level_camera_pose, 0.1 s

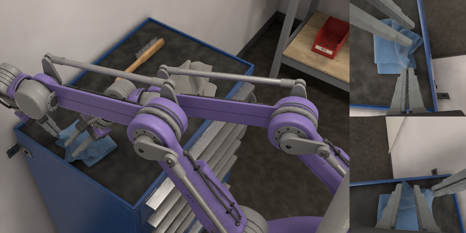R -259 956 682, -60 80 -9, -61 -38 70, 25. L -319 954 739, 27 95 13, -62 28 -73, 3. Camera 1974, 2 77 64, 100 -2 0
R435739420440580491439462570025 L420738435527595513438528427003

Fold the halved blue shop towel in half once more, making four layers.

R435741420444582487444475579030 L420739435527595513438528427003
